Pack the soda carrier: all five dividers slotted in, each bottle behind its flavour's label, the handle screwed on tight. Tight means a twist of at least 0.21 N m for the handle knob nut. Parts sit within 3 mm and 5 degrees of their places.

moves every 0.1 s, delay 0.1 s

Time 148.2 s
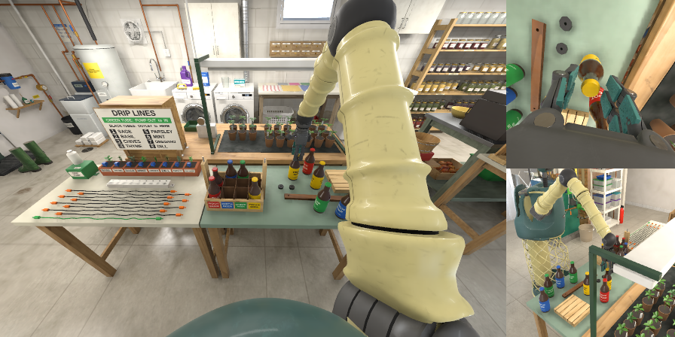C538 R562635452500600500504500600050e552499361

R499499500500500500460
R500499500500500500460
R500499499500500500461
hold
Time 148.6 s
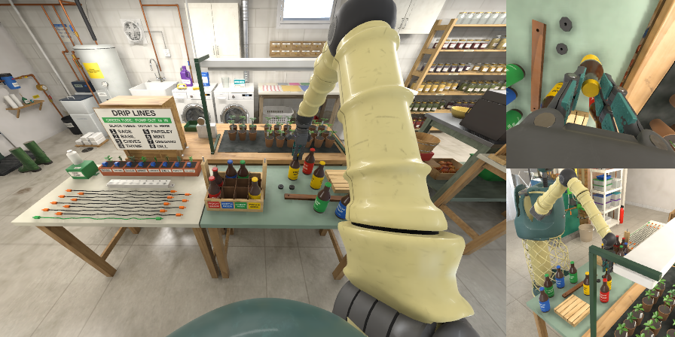C538 R561635452500600500504500600026e553499361

hold
hold
hold
R499487500
R499473500
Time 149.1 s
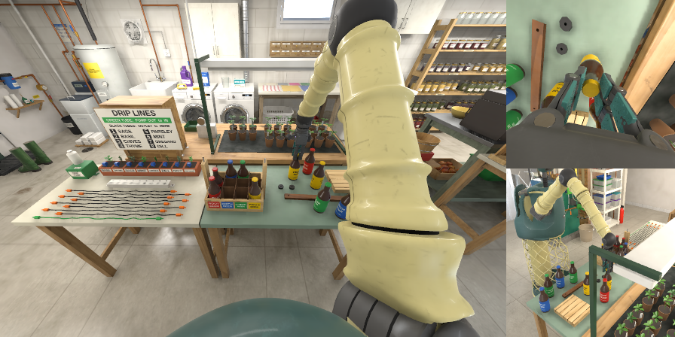C539 R561634451500600499504501600026e552498360

R498456500
R498445498e500475478
R496440497e500473475
R495441496e498475475
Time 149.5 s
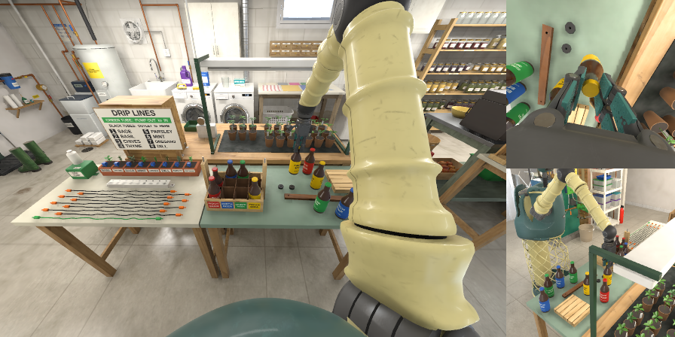C538 R561616451500600499504501600026e552488352

R492443495e495475474
R489443493e494476474
R485444490e491477473
R481447487e489478473
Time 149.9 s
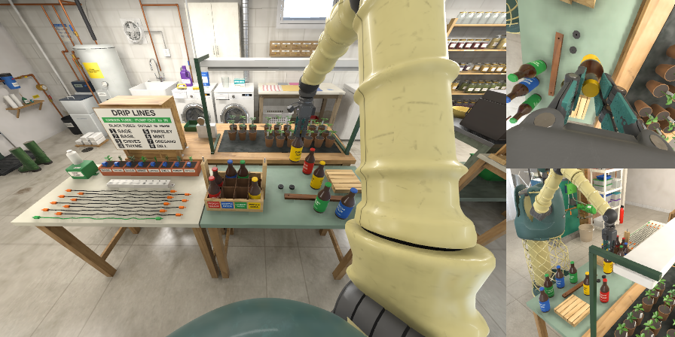C539 R557590448500600499504501600026e549478341

R475450485e486478471
R471455482e485479471
R466461478
R461468474501499500500
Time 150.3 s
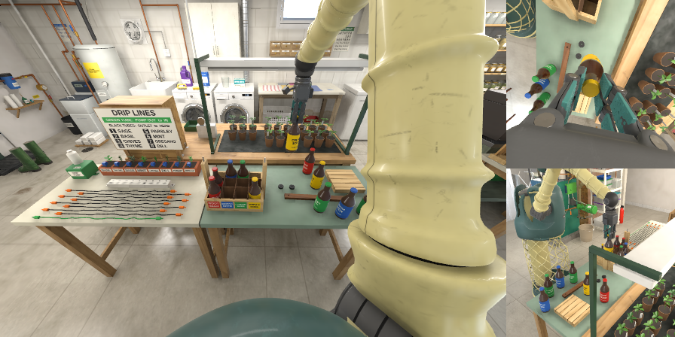C539 R545571441500600500504500600026e543469329

R457475471
R456480470
R455484470e478488473
R455487471e479489473
